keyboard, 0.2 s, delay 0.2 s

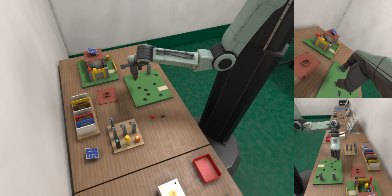R -66 725 805, -2 100 3, -30 -4 95, 15, tips 19 32 148, 20 80 150, 8 52 89, -13 48 80. Base. Camera 1675, 1 75 66, 100 -1 0

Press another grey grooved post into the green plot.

> d2 f1 s48
